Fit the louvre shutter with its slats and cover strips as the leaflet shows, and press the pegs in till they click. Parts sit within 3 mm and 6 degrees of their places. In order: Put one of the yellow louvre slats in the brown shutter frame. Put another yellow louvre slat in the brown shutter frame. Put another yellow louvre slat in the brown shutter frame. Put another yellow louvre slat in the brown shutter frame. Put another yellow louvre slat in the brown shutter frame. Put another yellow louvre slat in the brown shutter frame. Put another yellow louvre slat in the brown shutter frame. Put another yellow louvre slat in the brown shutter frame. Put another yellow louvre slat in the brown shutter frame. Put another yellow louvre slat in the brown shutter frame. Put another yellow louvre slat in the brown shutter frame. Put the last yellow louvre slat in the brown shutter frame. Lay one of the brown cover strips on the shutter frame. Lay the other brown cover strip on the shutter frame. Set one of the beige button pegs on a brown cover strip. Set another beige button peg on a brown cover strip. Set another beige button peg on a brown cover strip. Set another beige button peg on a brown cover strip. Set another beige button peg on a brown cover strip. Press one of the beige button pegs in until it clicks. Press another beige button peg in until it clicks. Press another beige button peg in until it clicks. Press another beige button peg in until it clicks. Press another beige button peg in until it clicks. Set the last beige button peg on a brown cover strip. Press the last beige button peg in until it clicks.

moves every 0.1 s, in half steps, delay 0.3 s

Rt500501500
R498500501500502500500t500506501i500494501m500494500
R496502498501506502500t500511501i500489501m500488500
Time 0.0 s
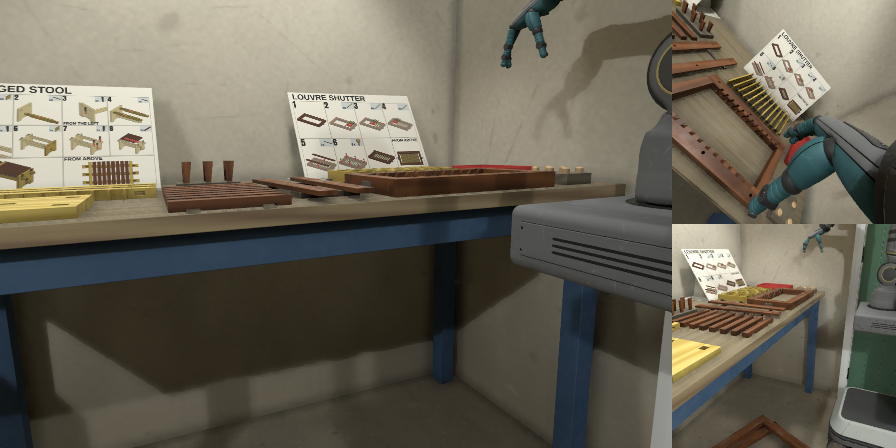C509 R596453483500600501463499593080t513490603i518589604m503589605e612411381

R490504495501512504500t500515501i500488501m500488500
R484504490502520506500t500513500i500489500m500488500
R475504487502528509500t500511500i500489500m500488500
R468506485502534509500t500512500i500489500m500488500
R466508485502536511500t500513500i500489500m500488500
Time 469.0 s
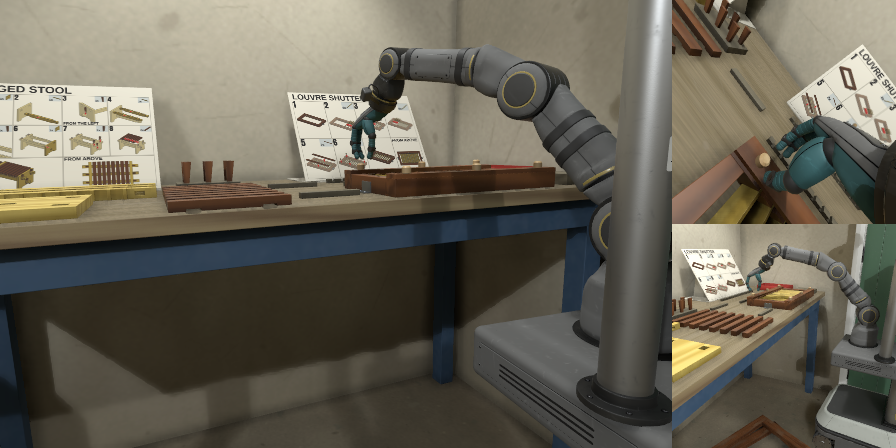C509 R520500515500600501449499586031t513518604i518561605m503561605e582475433

R600496543500512500500
R599498541500512500500
R592502536500510500500
R581510533500510500500
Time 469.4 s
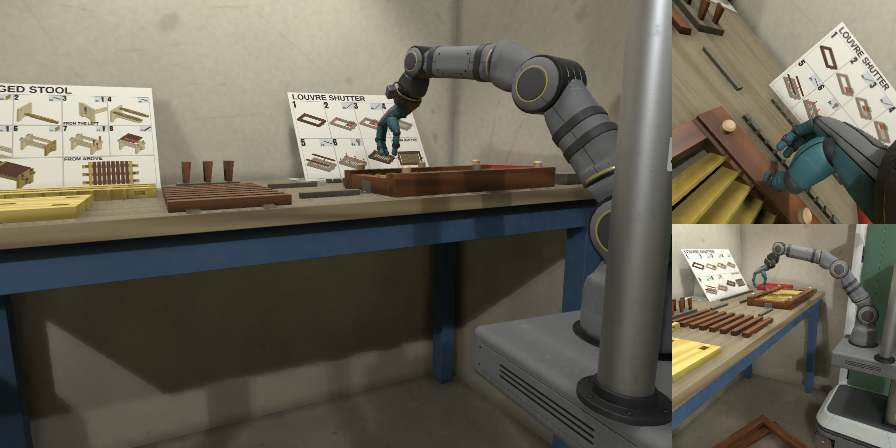C509 R535499521499600501455499589031t513518604i518561605m503561605e586474434

R555520521
R529526512
R510528502
R503524500
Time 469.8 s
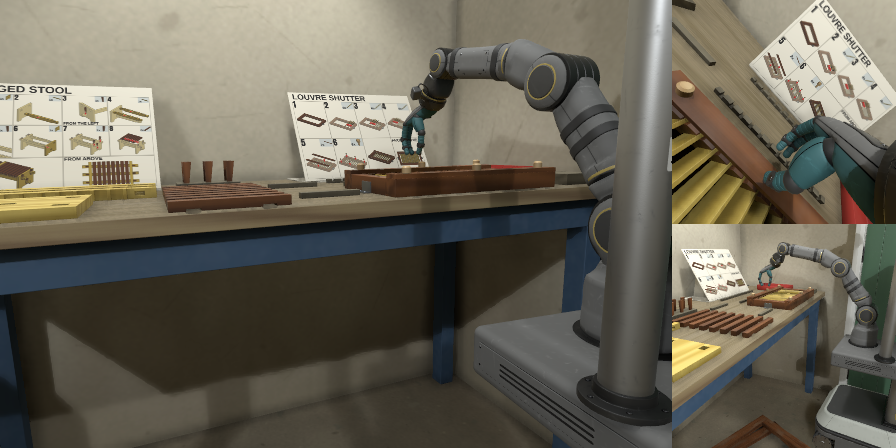C509 R552500528499600501461499592031t513518604i518561605m503561605e592473435

R503518500
R500512500
hold
R500502500
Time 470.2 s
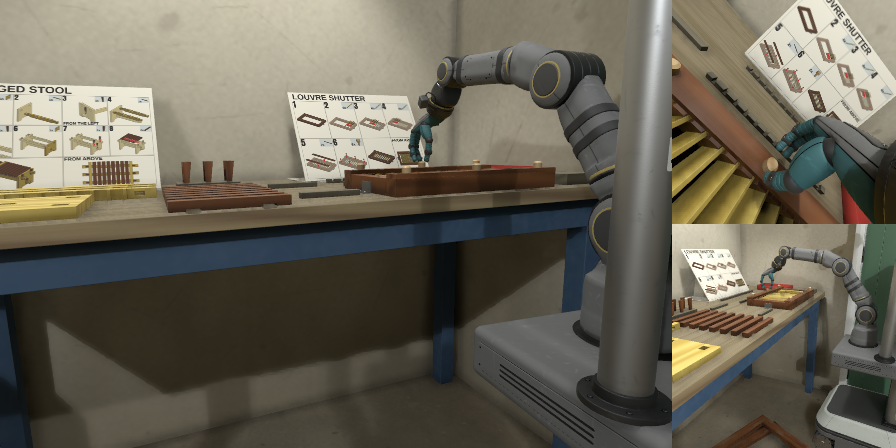C509 R554504529499600501462499593031t513518604i518561605m503561605e593472434

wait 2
R501502502t500505500i500495500m500495500
R501504502
Rt500505500m500495500
R502502499t500504500i500495500m500495500
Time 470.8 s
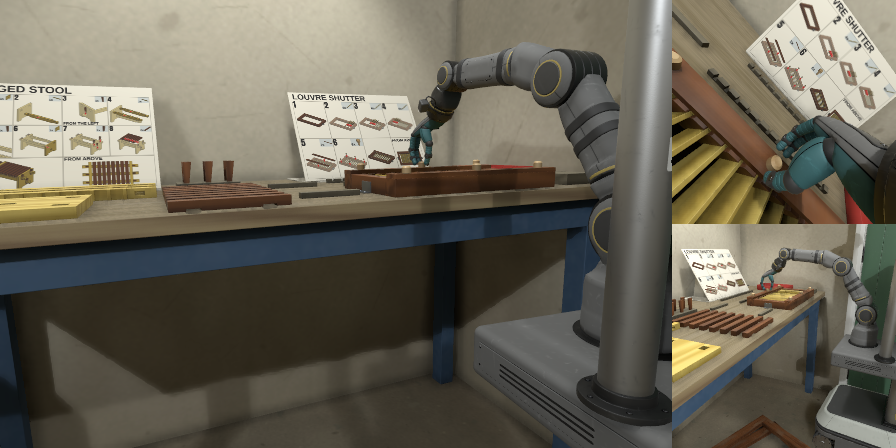C509 R554505529499600501462499593031t513518604i518561605m503561605e593472433

Rt500504500i500495500m500495500
hold
Rt500501500i500499500m500499500
R501500502t500505499i499497499m500499499
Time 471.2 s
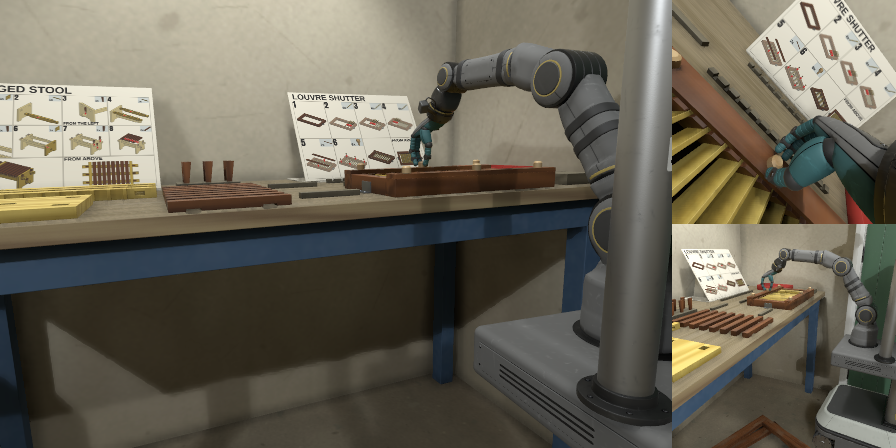C509 R554506529499600501462499592020t513523604i518556605m503555605e593472433

Rt500507498i499496499m500498499
Rt500504499i500498499m500499499
Rm500499500
Rt500504499i500498499m500499500
Rt500505499
hold
Ri500497500
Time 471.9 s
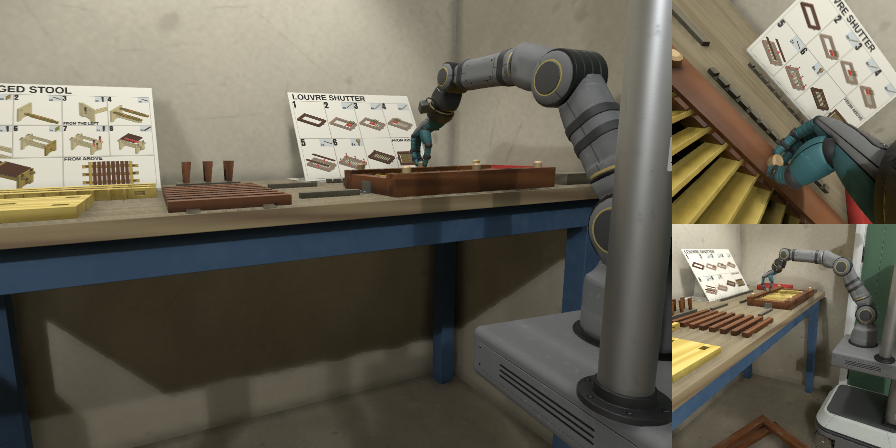C509 R554506529499600501462499593012t513526604i518551605m504550605e593472433

R501498502
R501496502t500506499
R500496500t500507498i500496499m500498500
R500494500
Rm500499500
Rt500505499i499497499
Rt500504499
Rt500503499i500498499
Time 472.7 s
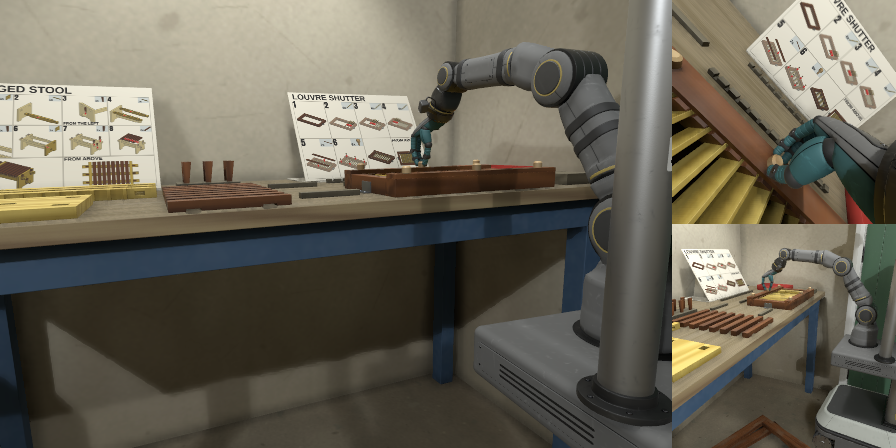C509 R554506529499600500462499593012t513526604i518551605m503550605e593472433

Ri500499500
Rt500502500m500500499
Rm500500499
Rt500501500i500499500m500499500
Rt500500499i500500499m500500501
Rt500499500i500501500m500501501
Rt500498500i500502500m500503500
Rt500497500i500503500m500503500
Rt500494500i500506500m500508500
Rt500494500i500507500m500509500
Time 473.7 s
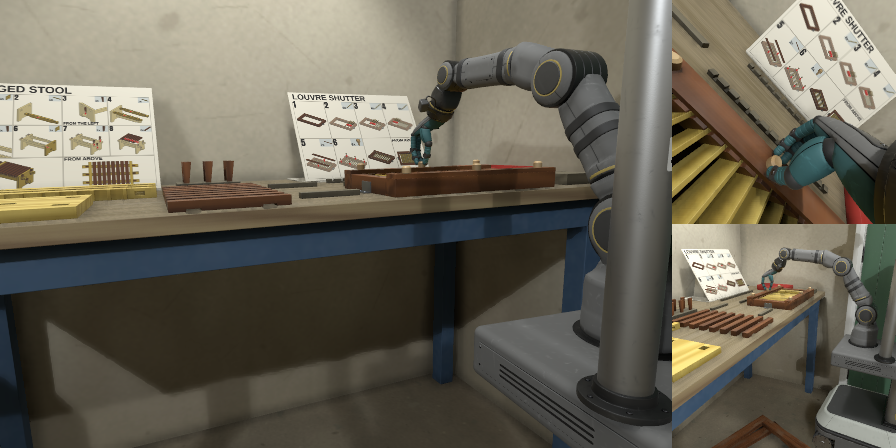C509 R554505529499600501462499593015t513524605i518552605m503551605e593472433

Ri500506500
Rt500498500
hold
Ri500501500
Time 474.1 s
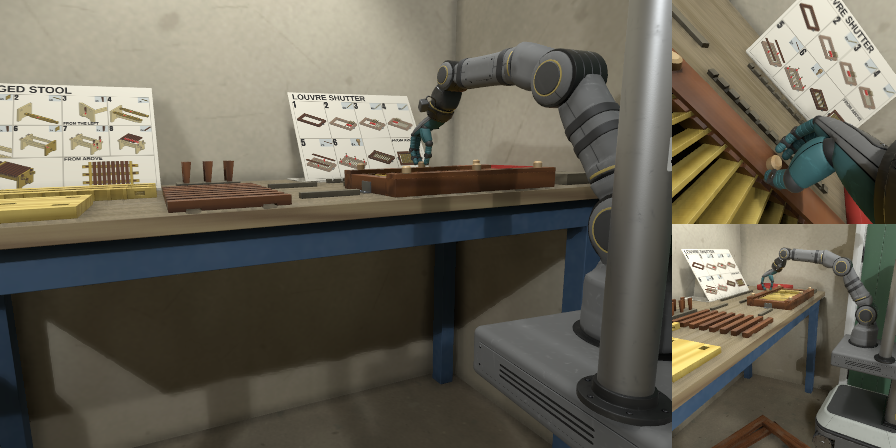C509 R554505529499600501462499593027t513519605i518558605m503559605e593472433

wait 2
R501496502
R501490502
R501482502
R507474502
R528472510500504500500
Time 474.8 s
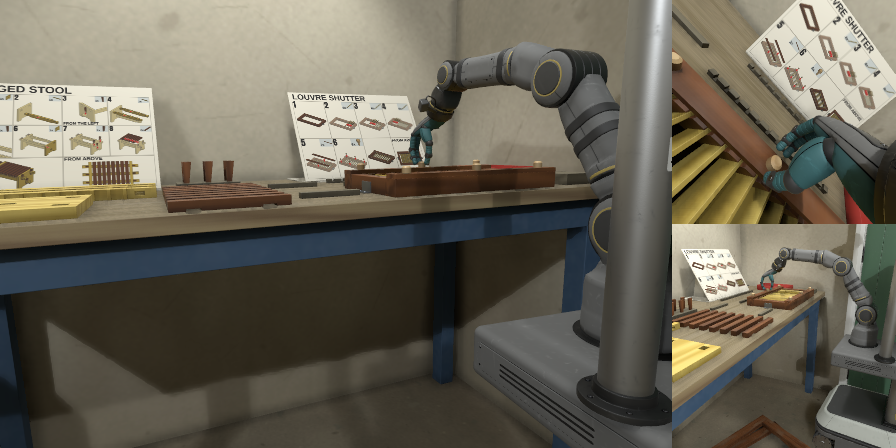C509 R554505529499600501462499592031t512517605i518561605m503561605e593472433

R554474519500508500500
R579484530500512500500
R591492535500512500500
R599500538502512499500
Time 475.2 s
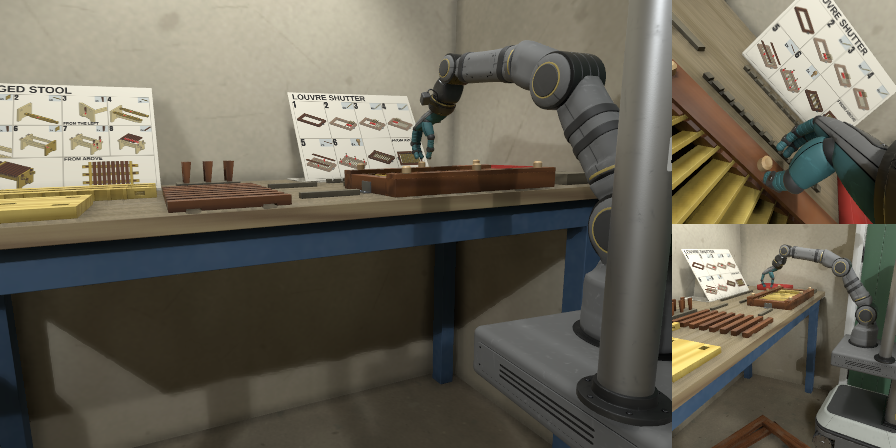C509 R557501530499600501463499593031t512517605i518561605m503561605e593472434

R602502538502512499500
R602502538502514499500
R601502540500514500500
R592504536500514500500
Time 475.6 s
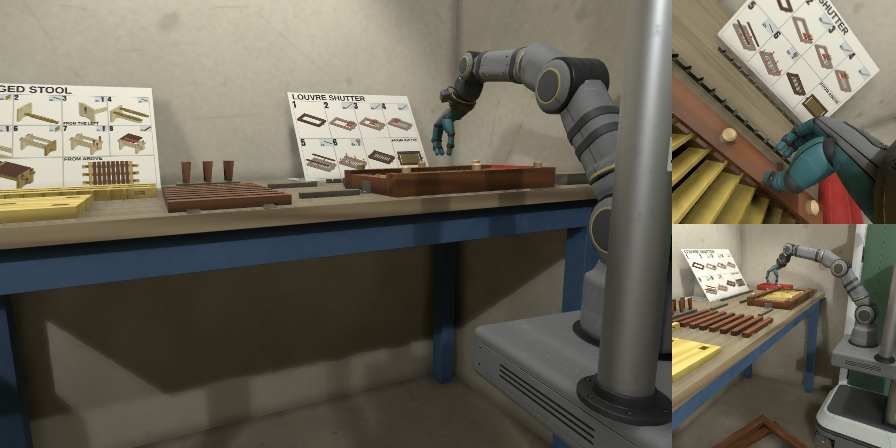C509 R572500536499600501470499595031t512517605i518561605m503561605e597474437

R581508533500510500500
R555516521
R529522512500504500500
R508526503
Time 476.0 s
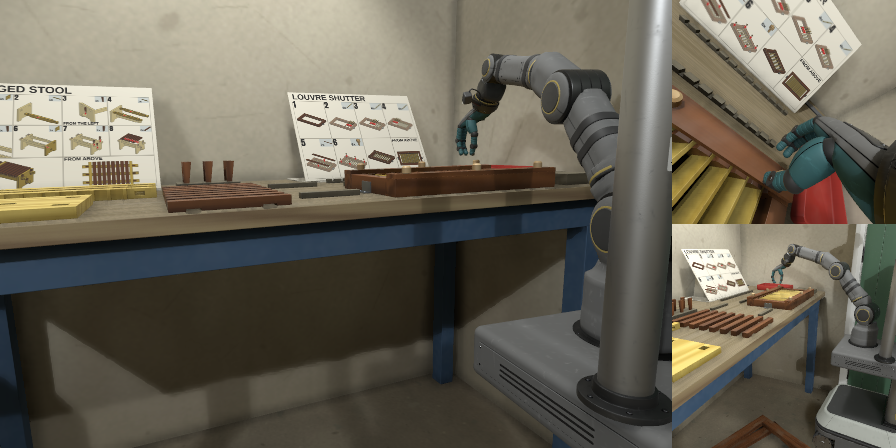C509 R589500542499600501477499597031t512517605i518561605m503561605e601478443

R501524502
R500518500
R500512500
hold
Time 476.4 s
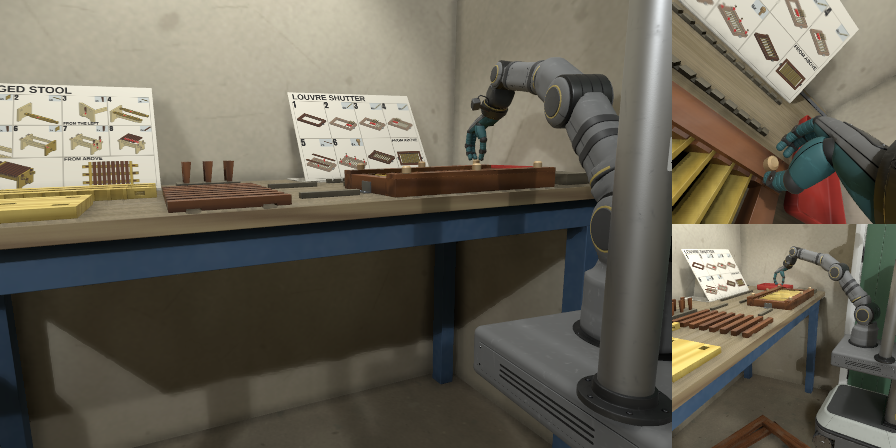C509 R594504545499600501480499598031t512517605i518561605m503561605e604479444

hold
hold
R500500500
hold
